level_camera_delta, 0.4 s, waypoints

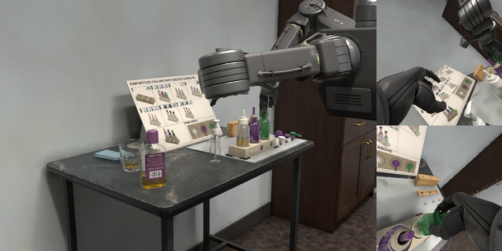R 285 257 1458, 0 100 0, 14 0 99, 26, tips 14 19 104, 20 58 105, 4 58 105, -9 36 47, -19 35 42. L 82 175 1278, -7 77 64, 8 64 -76, 25, tips 6 -21 104, 17 -79 105, 5 -37 53, -9 -36 47, -17 -35 42. Base. Camera 397, 0 20 98, 100 1 0

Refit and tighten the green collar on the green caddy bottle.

R500493500500494500501t500499499i500501500m500501500r500500500l500500500 L500500500500500500501t500500500i500500500m500500500r500501500l500500500 B500500500
